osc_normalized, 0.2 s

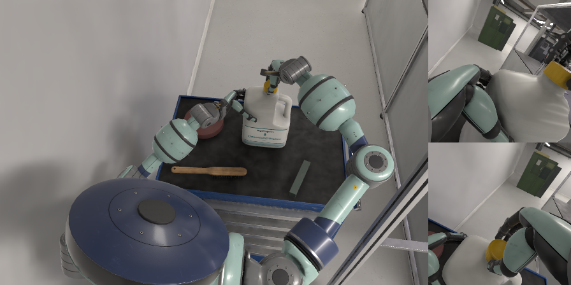R 686 -181 273, 9 22 -97, 99 3 10, 38, tips 16 21 124, 22 74 125, 3 75 125, -12 69 122. L 686 -130 163, 16 -87 -47, -98 -18 -1, 96, tips 15 15 121, 21 -111 121, 4 -109 124, -12 -107 122. Camera -211 -143 1122, 60 11 -80, 14 -99 -2

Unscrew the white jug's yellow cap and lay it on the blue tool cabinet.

[-0.003, 0.000, 0.009, -0.008, 0.003, 0.339, 0.51, 0.000, 0.000, 0.000, 0.000, 0.000, 0.000, 0.000, 0.000, 0.000, 0.000, 0.000, 0.000, 0.000, 0.000, 0.000, 0.000, 0.000, 0.000, -0.98, 0.000, 0.000, 0.000, 0.000, 0.000, 0.000, 0.000, 0.000, 0.000, 0.000, 0.000, 0.000]
